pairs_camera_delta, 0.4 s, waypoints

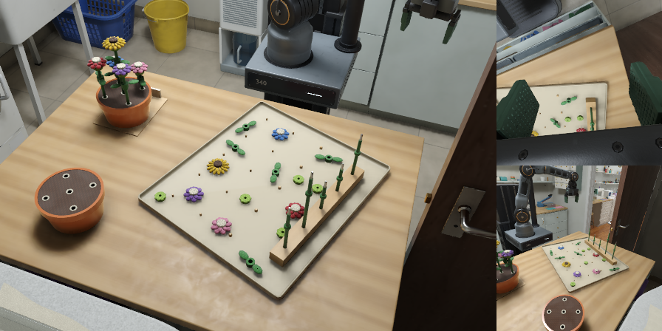R 430 -328 1188, 3 65 76, 84 40 -37, 94. Base. Camera 898, 2 -70 -71

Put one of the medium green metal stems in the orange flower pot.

position x=-23 y=+31 z=-19 rotation rx=+4.3 ry=+13.9 rz=+8.3 grip=-15 | base forward=+0 left=+0 turn_left=+0.0
